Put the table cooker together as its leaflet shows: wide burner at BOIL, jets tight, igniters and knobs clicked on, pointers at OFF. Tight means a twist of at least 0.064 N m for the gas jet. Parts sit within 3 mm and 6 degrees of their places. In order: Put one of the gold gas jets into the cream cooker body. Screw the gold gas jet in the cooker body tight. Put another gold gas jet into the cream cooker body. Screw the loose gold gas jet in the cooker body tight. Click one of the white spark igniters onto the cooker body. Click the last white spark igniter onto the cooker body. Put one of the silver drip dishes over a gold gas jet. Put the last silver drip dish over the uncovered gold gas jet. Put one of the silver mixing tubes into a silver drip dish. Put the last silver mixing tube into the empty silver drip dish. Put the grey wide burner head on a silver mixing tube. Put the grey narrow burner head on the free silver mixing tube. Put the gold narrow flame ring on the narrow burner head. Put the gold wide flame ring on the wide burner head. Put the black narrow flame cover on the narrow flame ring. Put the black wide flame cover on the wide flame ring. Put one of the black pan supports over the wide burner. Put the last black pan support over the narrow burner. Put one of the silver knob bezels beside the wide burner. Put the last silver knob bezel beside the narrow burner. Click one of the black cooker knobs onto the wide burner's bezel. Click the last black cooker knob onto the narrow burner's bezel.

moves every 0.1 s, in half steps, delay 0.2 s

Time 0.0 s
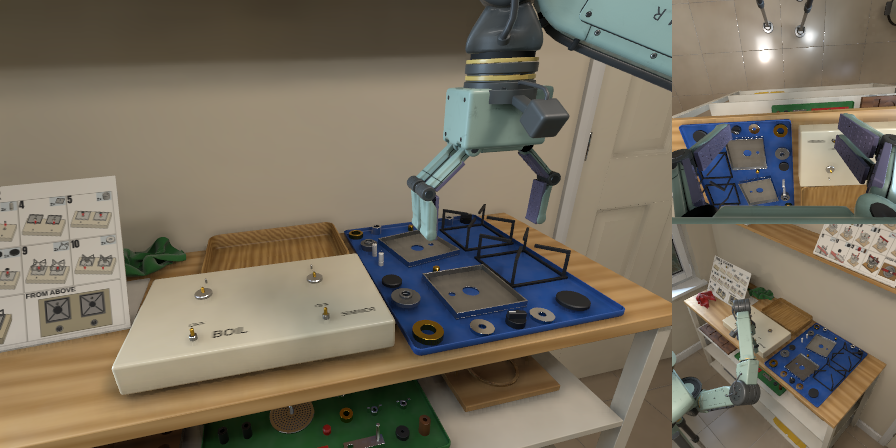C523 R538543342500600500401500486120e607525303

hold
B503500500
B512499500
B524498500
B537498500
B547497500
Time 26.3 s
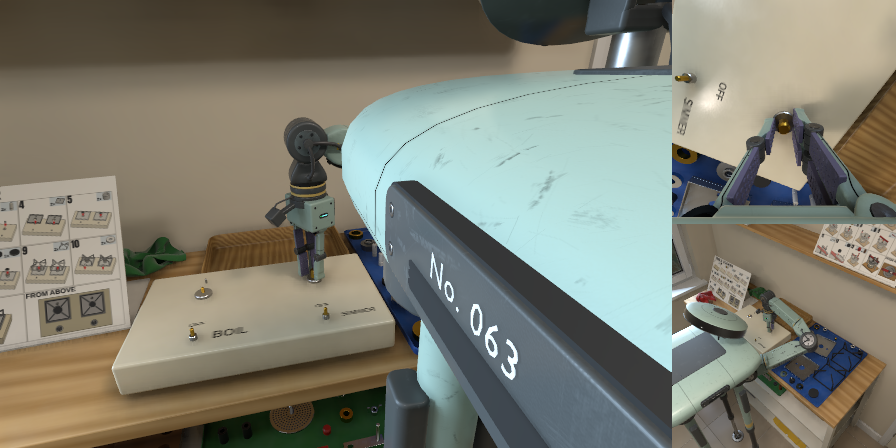C523 R486589404500600500430500572022e573549412

R500500500500392500500e501498497
R500500500500392500500e501494497
R500500500500388500500e500500500
R500500500500388500500e498502501
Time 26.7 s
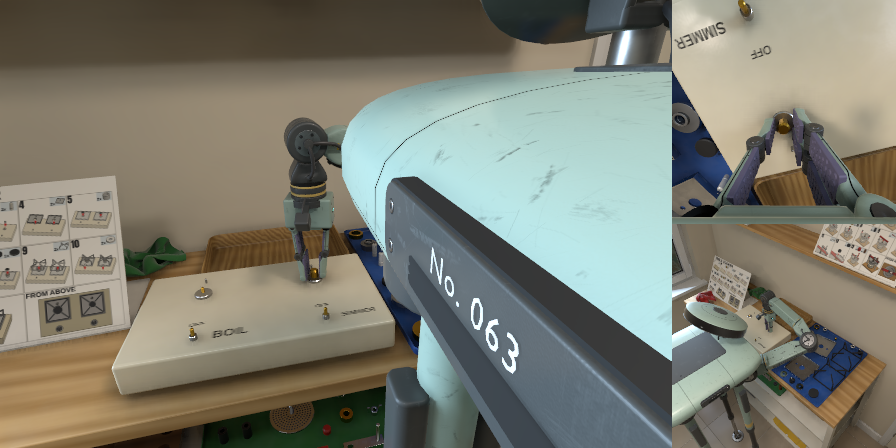C523 R486589404500600500400500501022e573549412

R500500500500392500500e497508502
R500500500500392500500e501496497
R500500500500390500500e498506504
R502498499502398499500
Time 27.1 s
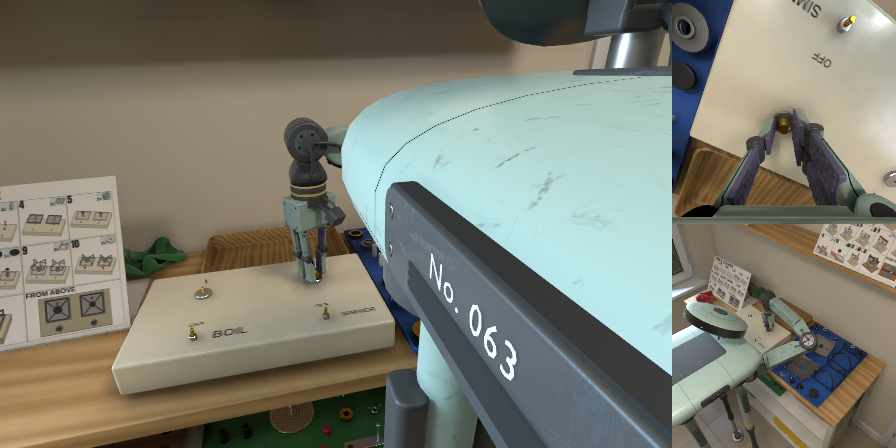C523 R486589404500600500430500428022e573550412

R500500500500434500500
R500502500500476500500
hold
R500500500500500500489
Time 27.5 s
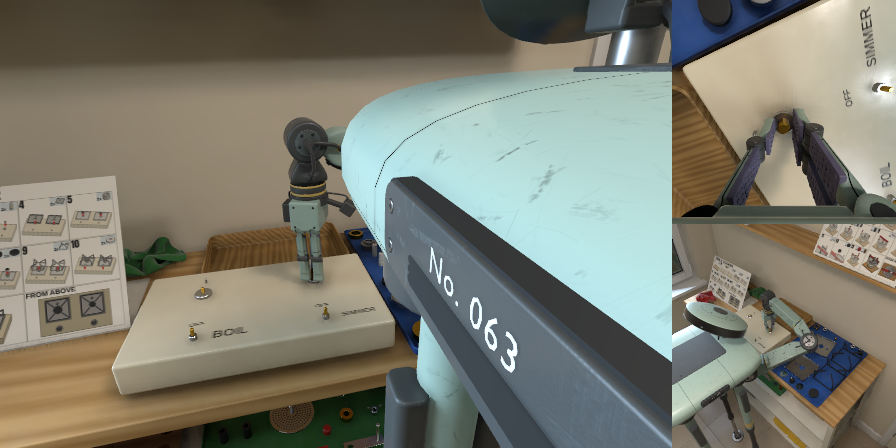C523 R486589404500600500482500402022e572553414

hold
hold
hold
hold
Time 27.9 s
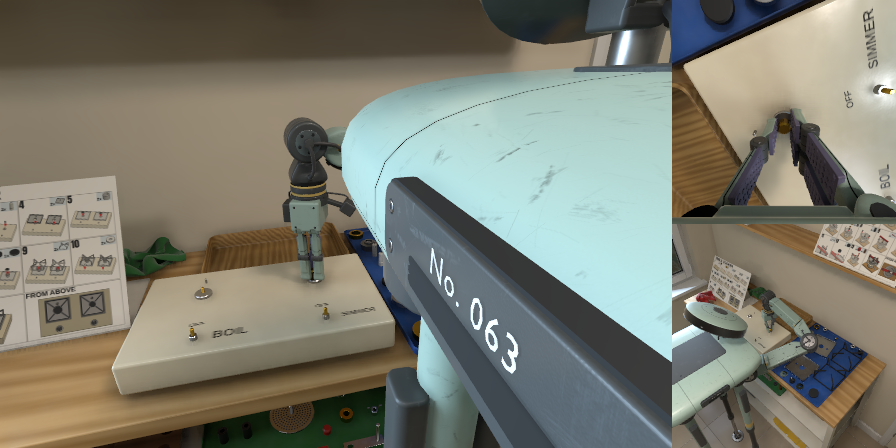C523 R486589404500600500483500401014e572554414

hold
R501500497500544500496
R501500497500590500500
R501500497500610500500e515446475
R499500498500612500500e514442471
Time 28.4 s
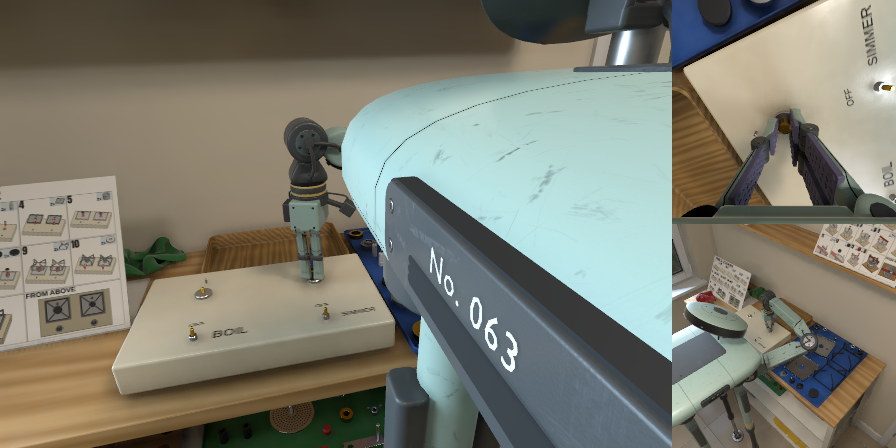C523 R486589404500600500472500404014e572552413

R499500498500610500500e509452474
R499500498498610501500e504478488
R499500498498610501500e502496499
R499500498500610500500e502496499
